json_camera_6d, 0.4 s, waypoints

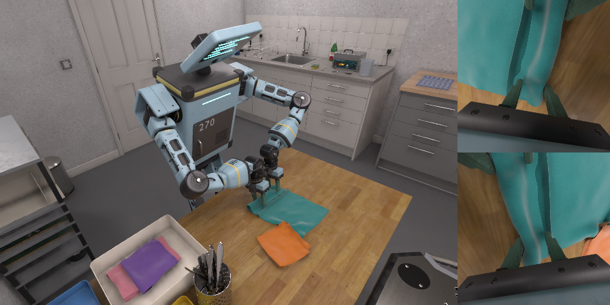R 151 239 1221, 18 89 42, 70 18 -69, 44. L 234 183 1300, 18 89 42, -70 -19 69, 44. Base. Camera 1651, -4 -84 -54
{"right": {"position": [0.151, 0.239, 1.221], "rotation": [0.689, -0.418, 0.593, 0.703, 0.182, -0.688], "gripper": 0.044}, "left": {"position": [0.234, 0.183, 1.300], "rotation": [-0.689, 0.419, -0.591, -0.703, -0.187, 0.686], "gripper": 0.044}, "base": [0.000, 0.000, 0.000]}

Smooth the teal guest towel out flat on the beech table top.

{"right": {"position": [0.136, 0.233, 1.223], "rotation": [0.688, -0.420, 0.591, 0.707, 0.204, -0.678], "gripper": 0.047}, "left": {"position": [0.226, 0.174, 1.307], "rotation": [-0.689, 0.420, -0.591, -0.706, -0.203, 0.678], "gripper": 0.047}, "base": [0.000, 0.000, 0.000]}
